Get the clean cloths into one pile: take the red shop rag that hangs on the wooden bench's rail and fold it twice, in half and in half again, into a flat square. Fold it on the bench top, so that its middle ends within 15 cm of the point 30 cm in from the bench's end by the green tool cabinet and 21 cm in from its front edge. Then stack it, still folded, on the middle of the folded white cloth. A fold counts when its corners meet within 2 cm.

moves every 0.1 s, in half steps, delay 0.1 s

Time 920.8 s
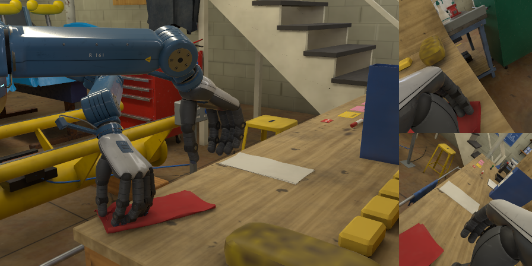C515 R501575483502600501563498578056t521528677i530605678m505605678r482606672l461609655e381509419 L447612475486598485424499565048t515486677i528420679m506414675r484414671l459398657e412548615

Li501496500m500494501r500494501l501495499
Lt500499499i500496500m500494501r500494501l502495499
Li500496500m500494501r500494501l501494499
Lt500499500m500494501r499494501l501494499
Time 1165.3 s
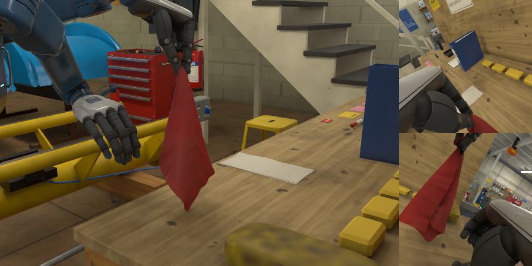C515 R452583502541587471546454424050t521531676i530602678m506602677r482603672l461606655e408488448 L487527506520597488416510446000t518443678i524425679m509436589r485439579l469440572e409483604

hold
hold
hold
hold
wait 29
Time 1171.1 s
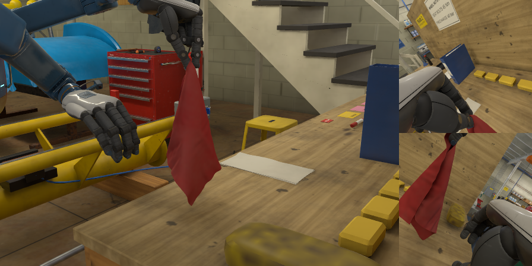C515 R451578493541589478563455437050t521531676i530602678m506602677r482603672l461606655e391488430 L494524511524596488408519466000t517443678i524425679m509436589r485439579l469440572e412481614

R516474457498474503500e378552412 L523486526504526491500
R512474457499474502500 L523488526503524490500
R504474456499474502500 L523488526503526490500
R497476456499474502500 L526490526504528491500
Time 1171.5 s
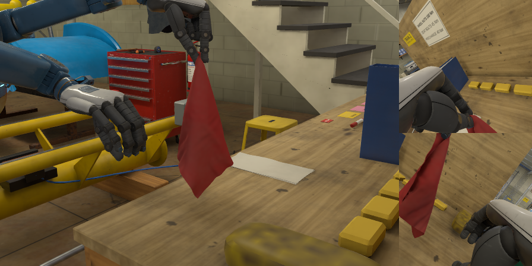C515 R455573484540590484576457451050t521531676i530602678m506602677r482603672l461606655e367497412 L499522516529595487405527485000t517443678i524425679m509436589r485439579l469440572e414480626

R491478461500472503500 L527490527504528491500
R485478467500470503500 L527492527503528490500
R485476469500470503500 L529492528503528490500
R502476467499470504500e404562490 L531494529503530490500e505514548
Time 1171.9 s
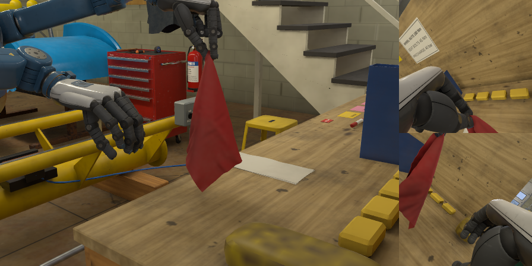C515 R453570476538592491587461470050t521531676i530602678m506602677r482603672l461606655e339513401 L506520521532593485406534507000t517443678i524425679m509436589r485439579l469440572e415482637

R520478462499470504500e430536494 L532496531504530488500
R532480462499470504500e458510497 L534498532504530488500
R541480460499470504500 L535500530503530490500
R542478459499470504500 L533498529503532490500
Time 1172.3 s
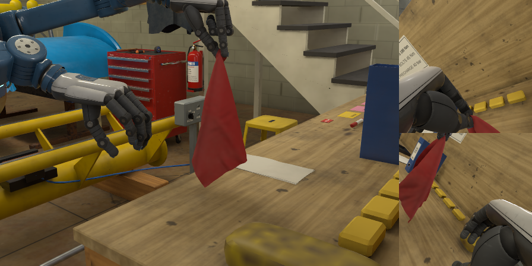C515 R458566469535594498593465491050t521531676i530602678m506602677r482603672l461606655e324521399 L513520527536592482413540530000t517443678i524425679m509436589r485439579l469440572e416484648

R542474459499470504500 L533498529504532488500
R541478460498470503500 L532498531504530488500
R542478462498470503500 L531498529503530490500
R544478460499470504500 L532498531503530490500e504520515
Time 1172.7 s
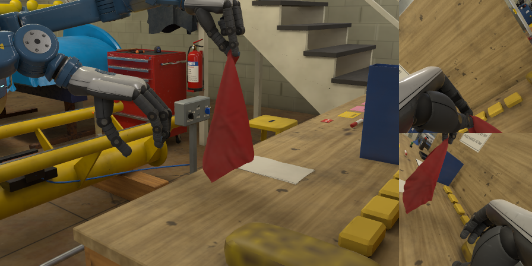C515 R468562460530595503594470515050t521531676i530602678m506602677r482603672l461606655e323520399 L521520532538590478426544551000t517443678i524425679m509436589r485439579l469440572e416489655

R545476461499472504500 L534498532504530488500
R541478463499472504500 L532496531504530488500
R540482465499474504500 L531500529504528491500
R539480466499474504500 L530498527504526491500
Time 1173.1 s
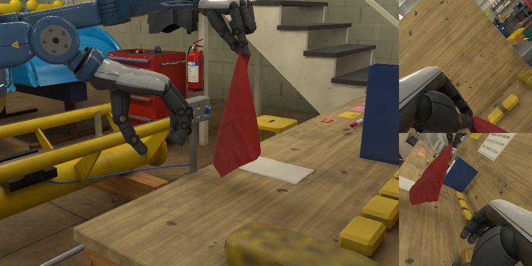C515 R477559452524597508590475536050t521531676i530602678m506602677r482603672l461606655e331515400 L528520538540588474444546568000t517443678i524425679m509436589r485439579l469440572e417493659

R538480468496474505500 L529498525504526491500
R534482470496476505500 L527498524501524491500
R531484473498480503500 L525498523501522491500
R526484477498482503500e557470516 L520500520503520492500
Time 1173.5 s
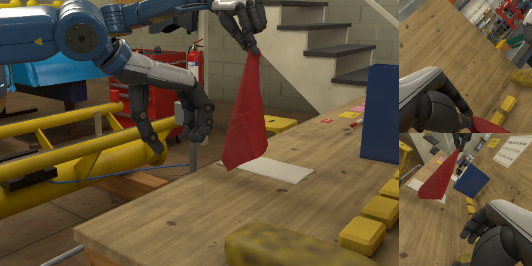C515 R485555445518598511582479553050t521531676i530602678m506602677r482603672l461606655e342510402 L535520543540586469461547579000t517443678i524425679m509436589r485439579l469440572e418502657

R521486481498484503500 L514500515504516495500
R518486486499488502500 L509498514504512495500
R513492489499490502500 L506496512502510494500
R507492493497494500500 L505496511501508496500
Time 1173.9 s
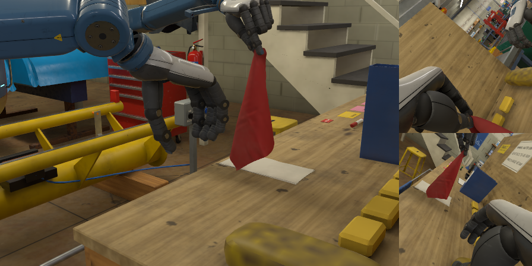C515 R491553441515598512575481563050t521531676i530602678m506602677r482603672l461606655e351505404 L539520546540585467473546585000t517443678i524425679m509436589r485439579l469440572e419507651

R505494496497496500500 L503498507501506498500
hold
hold
R496496502500500500500
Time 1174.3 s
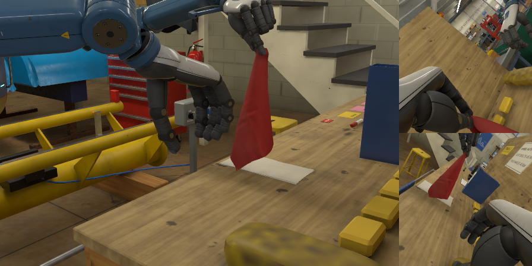C515 R492553439514598512574482565050t521531676i530602678m506602677r482603672l461606655e354504406 L540520546540585465477546586000t517443678i524425679m509436589r485439579l469440572e420508648

hold
hold
hold
hold
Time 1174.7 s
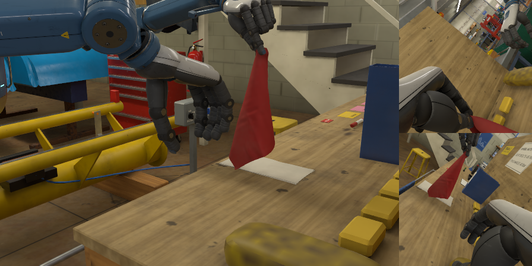C515 R492553440514598512573482565050t521531676i530602678m506602677r482603672l461606655e354504406 L540520546540585466476546586000t517443678i524425679m509436589r485439579l469440572e420507648

L495496504
L492496504
hold
hold
hold
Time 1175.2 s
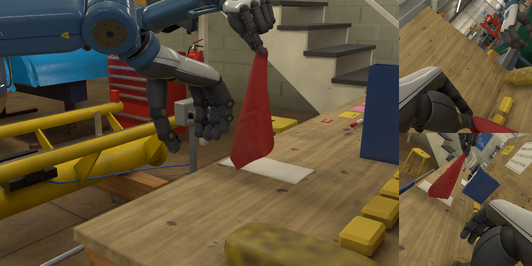C515 R492553439514598512574482565050t521531676i530602678m506602677r482603672l461606655e354504405 L540520547540585466476546586000t517443678i524425679m509436589r485439579l469440572e420508649

hold
hold
hold
L494498501
L493504500
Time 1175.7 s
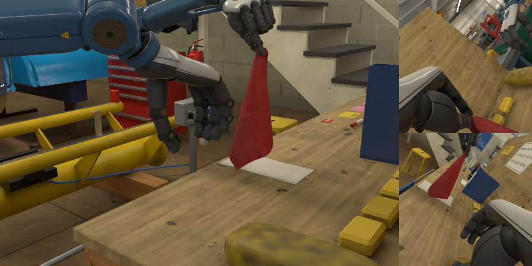C515 R492553439514598512574482565050t521531676i530602678m506602677r482603672l461606655e354504406 L540520546540585466476546586000t517443678i524425679m509436589r485439579l469440572e420508648

L491510496
L487516493
L485522489e502512487
L487526488e501514486
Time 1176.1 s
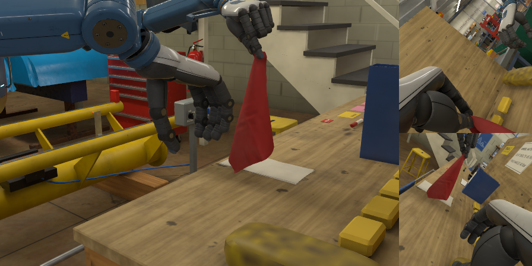C515 R492553439514598512574482565050t521531676i530602678m506602677r482603672l461606655e354504406 L539524545540585466476546586000t517443678i524425679m509436589r485439579l469440572e420509649

Re514494505 L484526484e502516484
L483526483
L478526482
R496498502 L475532480
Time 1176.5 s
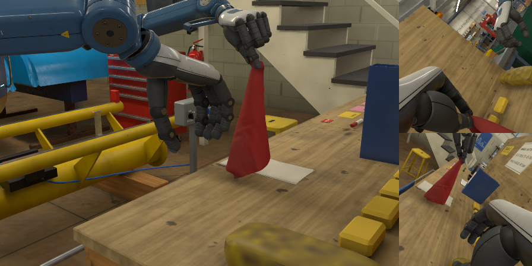C515 R492553440514598512574482565050t521531676i530602678m506602677r482603672l461606655e354503406 L536530541540585466476546586000t517443678i524425679m509436589r485439579l469440572e420512650

L473532476
L473532473
L471530472
L471530472
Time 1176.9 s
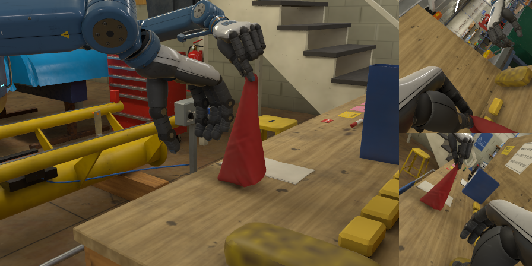C515 R492553439514598512574482565050t521531676i530602678m506602677r482603672l461606655e354504406 L532538534540585466476546586000t517443678i524425679m509436589r485439579l469440572e419516652

L471532472e501512486
L471532472e500516483
L470530473e500522483
L470530473e501518481
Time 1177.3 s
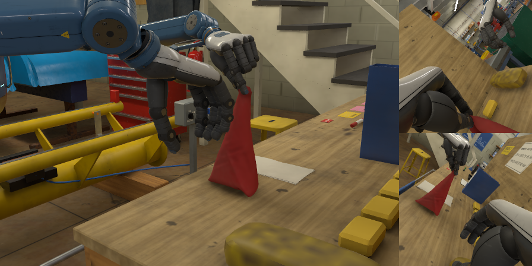C515 R492553439514598512574482565050t521531676i530602678m506602677r482603672l461606655e354504406 L526546528540585466476546586000t517443678i524425679m509436589r485439579l469440572e419519652

L473534473e502520477
L472530470e500520476
L471530472e501516478
L470532473e501516478
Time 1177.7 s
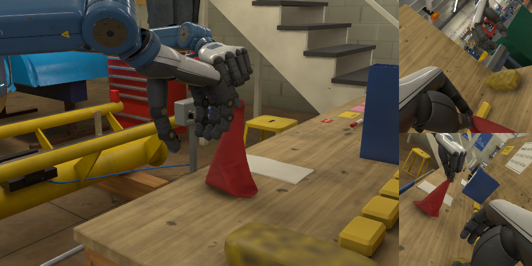C515 R492553439514598512574482565050t521531676i530602678m506602677r482603672l461606655e354503406 L521553521540585466476546586000t517443678i524425679m509436589r485439579l469440572e419522651

L470532473e501516478
L471532472
L471532472
L469530471
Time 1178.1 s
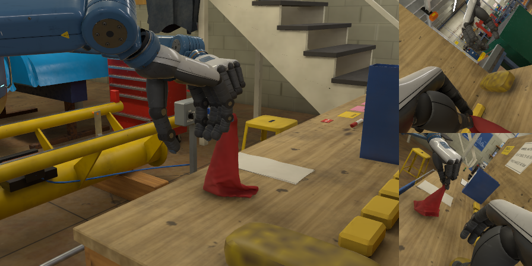C515 R492553439514598512574482565050t521531676i530602678m506602677r482603672l461606655e354504406 L516561514540585466476546586000t517443678i524425679m509436589r485439579l469440572e419523649

L469530471
L473530473
L481516486
L490502497
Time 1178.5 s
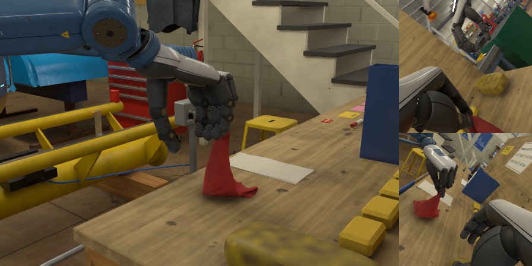C515 R492553439514598512574482565050t521531676i530602678m506602677r482603672l461606655e354504406 L511569508540585466476546586000t517443678i524425679m509436589r485439579l469440572e419525646

hold
hold
hold
L485512489
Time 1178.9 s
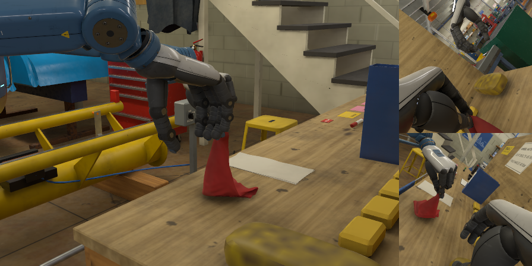C515 R492553440514598512574482565050t521531676i530602678m506602677r482603672l461606655e354504406 L511568508540585466476546586000t517443678i524425679m509436589r485439579l469440572e419525646

L473526476e499510474
L467532467e499512467
L468528469e499516467
L468530472e498522469
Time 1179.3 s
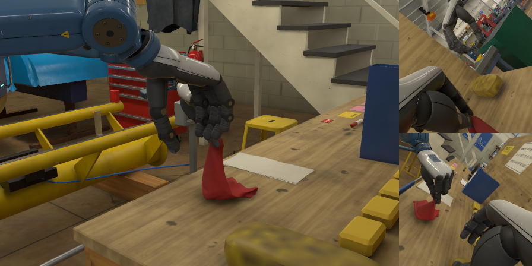C515 R492553439514598512574482565050t521531676i530602678m506602677r482603672l461606655e354503406 L506574502540585466476546586000t517443678i524425679m509436589r485439579l469440572e419526644

L468530472500502500500e495520472
L467532471
L469530471
L469530471
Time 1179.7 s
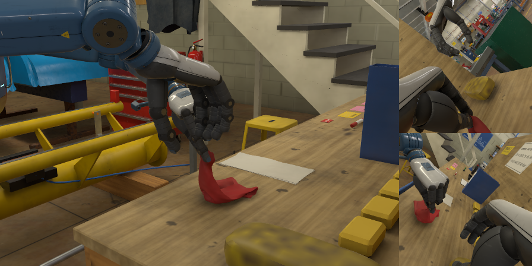C515 R492553439514598512574482565050t521531676i530602678m506602677r482603672l461606655e354504406 L501582495540585466477545586000t517443678i524425679m509436589r485439579l469440572e419530639

L468530469
L467530471
L468530472
L468530469
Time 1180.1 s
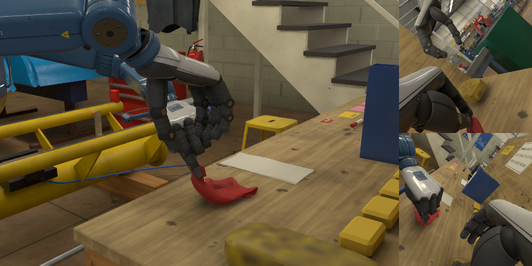C515 R492553439514598512574482565050t521531676i530602678m506602677r482603672l461606655e354504406 L495589488539585466477545586000t517443678i524425679m509436589r485439579l469440572e417537634

L468530469
L471530472
L471528472
L470524473
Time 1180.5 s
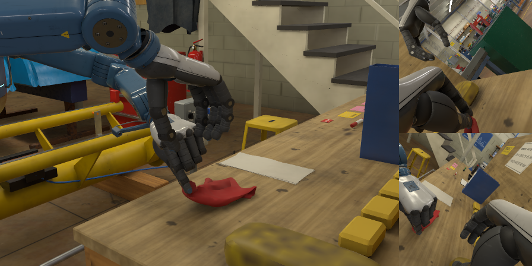C515 R492553439514598512574482565050t521531676i530602678m506602677r482603672l461606655e354504406 L489596481539585466477545586000t517443678i524425679m509436589r485439579l469440572e415545629

L473520476
L475516477e489516467
L476514478e491512469
L476514478e488516469
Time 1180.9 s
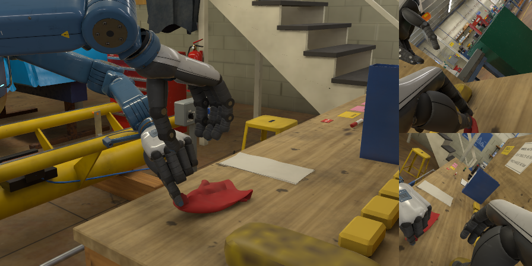C515 R492553439514598512574482565050t521531676i530602678m506602677r482603672l461606655e354503406 L485601475540585466477545586000t517443678i524425679m509436589r485439579l469440572e412551624

L475514477e486520468
L475512477e488514469
L477512481e488512472
L478510482e490508473
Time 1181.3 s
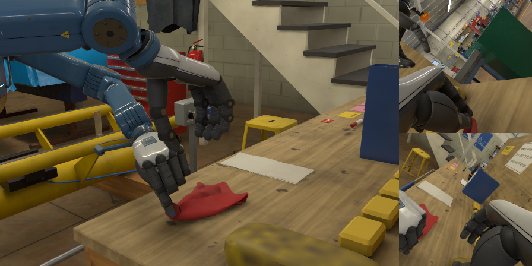C515 R492553439514598512574482565050t521531676i530602678m506602677r482603672l461606655e354503406 L480605469540585466477545586000t517443678i524425679m509436589r485439579l469440572e410555620

L482508484e490508473
L485506489e492508477
L492502494e493504483
L494498498e498498486
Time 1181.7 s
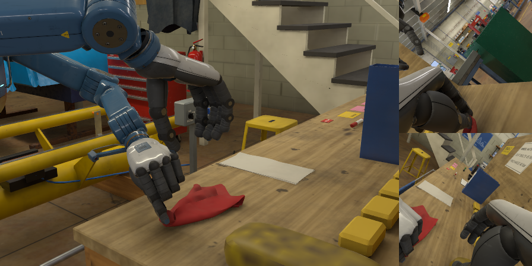C515 R492553439514598512574482565050t521531676i530602678m506602677r482603672l461606655e355503406 L477607466540585466477545586000t517443678i524425679m509436589r485439579l469440572e408558616

Le498494489
hold
hold
hold
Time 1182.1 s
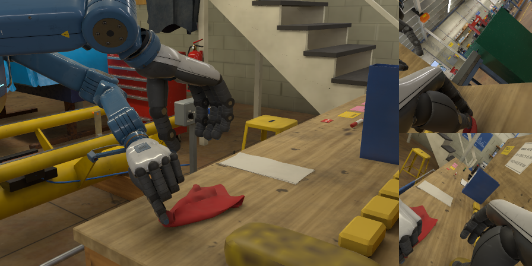C515 R492553439514598512574482565050t521531676i530602678m506602677r482603672l461606655e355503406 L477607466540585466477546586000t517443678i524425679m509436589r485439579l469440572e408559616

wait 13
Lt506476492i503520492
Lt505487495i501510496m500501504r500501502l501502503
Lt504507498i498491499m500503510r500502505l502504505
Lt504516499i497480501m500500511r500503512l501502508
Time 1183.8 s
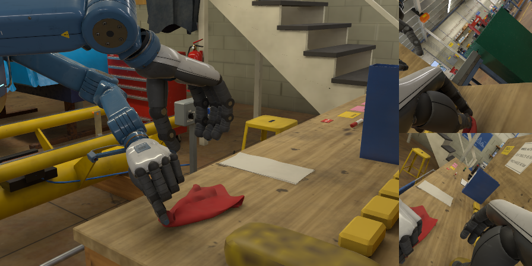C515 R492553439514598512574482565050t521531676i530602678m506602677r482603672l461606655e355503406 L477607466540585466477546586000t517442678i524425679m509437591r486440581l469442573e408559616

Lt504521499i497478501m500500512r500502507l500502506
Lt501516500i498486500l500501504
Lt500507500i500497499r500500503l500500502
Lt500501500l501500502
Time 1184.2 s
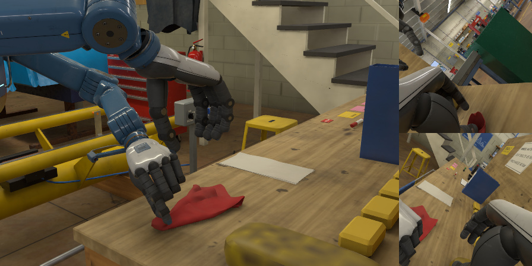C515 R492553439514598512574482565050t521531676i530602678m506602677r482603672l461606655e355503406 L477607466540585466477546586020t521462676i521405679m509438605r486443589l469445581e408559616

Lr500500503l501500503
Lt500499500r500500503
Ll501500502
L497496500
hold
